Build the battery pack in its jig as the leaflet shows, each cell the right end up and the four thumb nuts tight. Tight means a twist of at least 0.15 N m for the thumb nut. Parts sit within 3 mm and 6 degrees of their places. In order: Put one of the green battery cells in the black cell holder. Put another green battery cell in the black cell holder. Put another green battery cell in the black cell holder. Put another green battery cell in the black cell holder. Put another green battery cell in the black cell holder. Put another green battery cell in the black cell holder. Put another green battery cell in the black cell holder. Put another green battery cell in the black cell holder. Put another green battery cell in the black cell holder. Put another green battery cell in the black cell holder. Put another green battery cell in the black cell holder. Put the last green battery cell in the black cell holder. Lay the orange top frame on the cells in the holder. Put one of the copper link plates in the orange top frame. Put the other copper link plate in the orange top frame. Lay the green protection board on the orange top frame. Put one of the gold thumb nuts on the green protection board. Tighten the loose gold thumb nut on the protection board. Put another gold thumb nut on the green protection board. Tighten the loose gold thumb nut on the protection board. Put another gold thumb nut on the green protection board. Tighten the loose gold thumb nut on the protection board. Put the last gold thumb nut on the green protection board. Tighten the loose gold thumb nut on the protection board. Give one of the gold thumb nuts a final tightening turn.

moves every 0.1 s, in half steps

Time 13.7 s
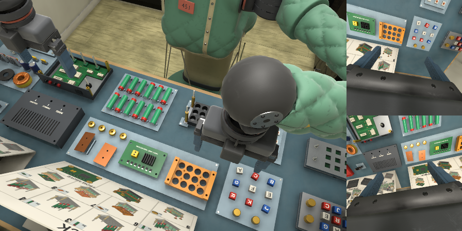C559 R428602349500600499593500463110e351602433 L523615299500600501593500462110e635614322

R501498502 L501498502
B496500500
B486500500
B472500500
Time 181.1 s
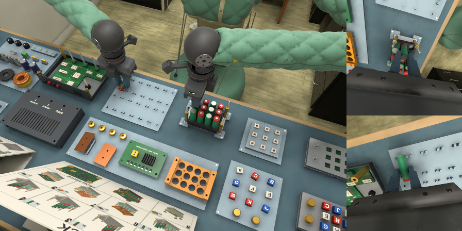C559 R452671390501600500593498463023e371606486 L514652358500600500537500593017e640604369

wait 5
R503496501
hold
R503498501
hold
hold
hold
L501498504
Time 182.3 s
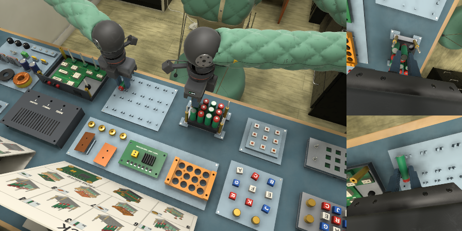C559 R452671390501600499593498463023e371606486 L514652358500600500537500593017e640604369

hold
L499500503
L499502503
L501504502
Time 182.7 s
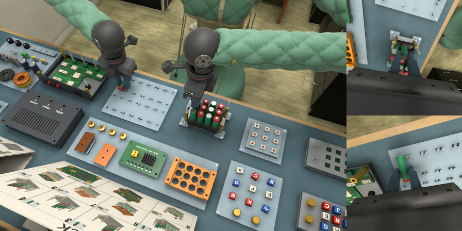C559 R452671390501600499593498463023e371606486 L514653358500600500537500593017e639604368

L503504501
L501504502
L501504502
hold
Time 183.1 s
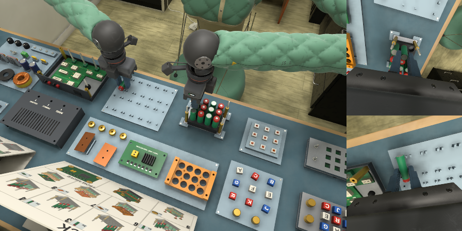C559 R452671390501600499593498463023e371606486 L514655358500600500537500593017e639605368

hold
hold
R501496502498500501477 L501498502498500501514
L501498502498500501507
hold
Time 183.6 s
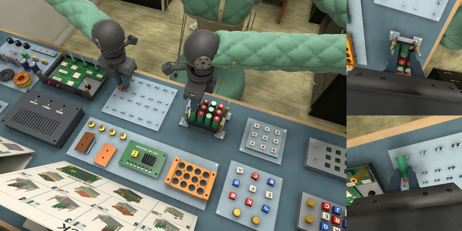C559 R452671390501600499593498463017e370606487 L514655358499600499537501593024e640605368

hold
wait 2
R501486502e505492490 L503490501
R501472502 L503482501
R501460502 L503476503
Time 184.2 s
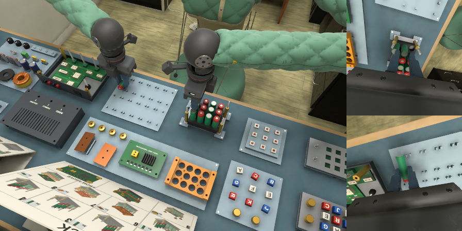C559 R452669390501600499593498463017e370604487 L514653358499600499537501593024e640603368

R503460503502500499500 L501474504
R506458500504506492500 L501468502
R510458498507512485500 L501464502
R511458496508516482500 L501466502
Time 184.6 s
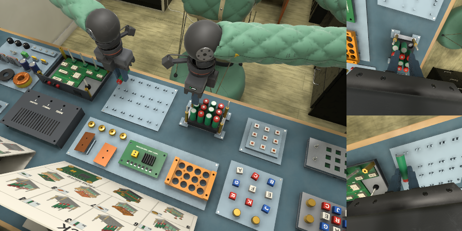C559 R453661390507600501591494459017e370602487 L514648358499600499537501593024e640601369

R515458494509516479500 L500466500500500500508
R519458493509516478500 L504468499
R521458492510516475500e505506492 L508470499
R521460492510518475500 L512470498e501492504
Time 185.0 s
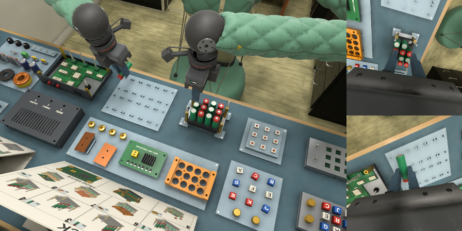C559 R456653388523597506584484448017e371602487 L515641358499600499537501593032e640599369

R522460492510520475500 L514470497
R524460491510520475500 L516466496
R524466491512520474500 L518470497
R524470489511520472500 L519468495
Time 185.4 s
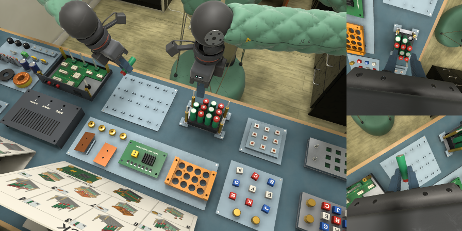C559 R461646386541591509572475435017e371604487 L518636357499600499537501593032e642596371

R526474488510522471500 L518472496
R529482487511522472500 L516476496
R535486485513522472500 L516476496
R542488482512520470500 L514478497
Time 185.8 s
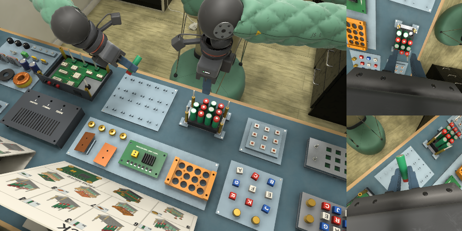C559 R467642383560580509554468422017e370609486 L521630355499600499537501593032e645595372

R544488479510522471500e504532483 L510480498
R546490481510522471500 L503484501
R551486481512522470500 L499488503
R552488479512522470500 L495492504
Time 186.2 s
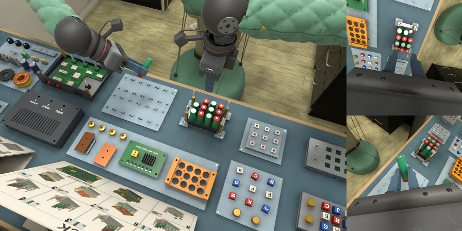C559 R477640379576565505534466413017e371615484 L522628355499600499537501593032e645593372

R550486475512522470500e509534479 L493492505
R552486474512522470500 L493492505e483500496
R552488474511522472500e509540479 L496494506
R553486476511522472500 L494490507
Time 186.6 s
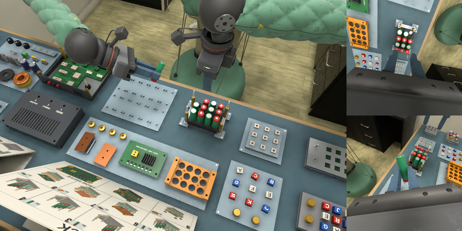C559 R487638373588548497513469406017e372620481 L521626355499600499537501593032e644592372

R552492479510522471500 L495498508
R551486477510522471500 L493492505e485496493
R554490478511522472500 L493496505
R551488477509520473500 L493496505
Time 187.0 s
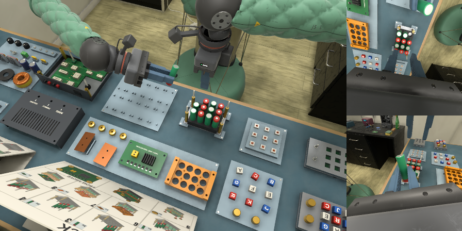C559 R498636368594530486493477403017e374627478 L519626356499600499537501593032e642592372

R547492476510520475500 L495498504
R543490478510520475500 L495494504
R544490479510518475500 L495494504
R538490482509518478500
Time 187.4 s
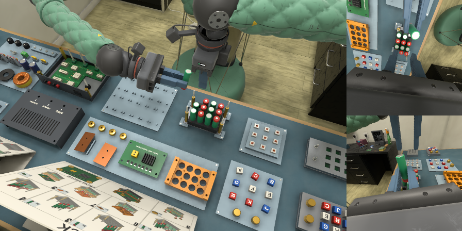C559 R508635363596514474476487404017e376636475 L518626357499600499537501593032e641592371

R534492483509518478500
R531492486507516478500
R527492488506514483500
R527494488504510488500
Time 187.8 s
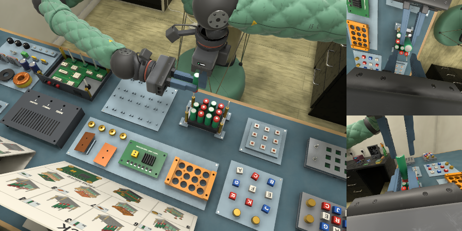C559 R514634359593503464464497407017e379643472 L518626357499600499537501593032e641592371

R526494488502504495500
R521496492
R516496496
hold
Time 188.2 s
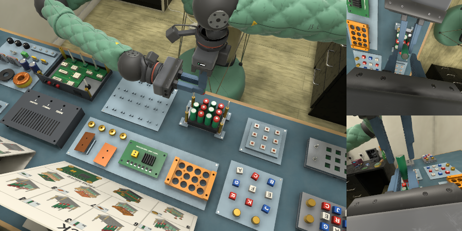C559 R519634357593501463463499407017e381643469 L518626357499600499537501593032e641592371

hold
hold
R501496502
hold
L501496504
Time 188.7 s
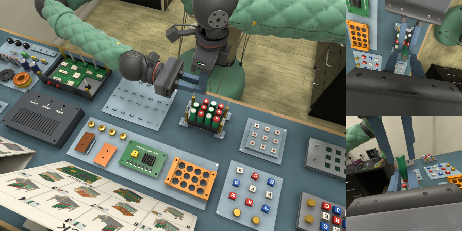C559 R519634357593501463463499407017e382643468 L518626357499600499537501593032e641592371

L500496506500500500468
hold
hold
hold
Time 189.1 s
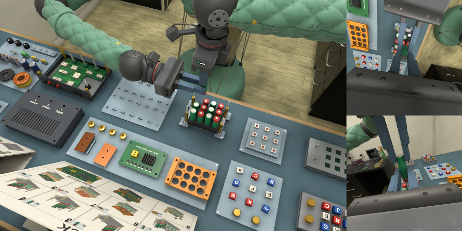C559 R519634357593501463463499407017e382643468 L518626357499600499537501593017e641591371

hold
hold
R499498503500500500514
R499498503500500500506
hold
hold
R501496502
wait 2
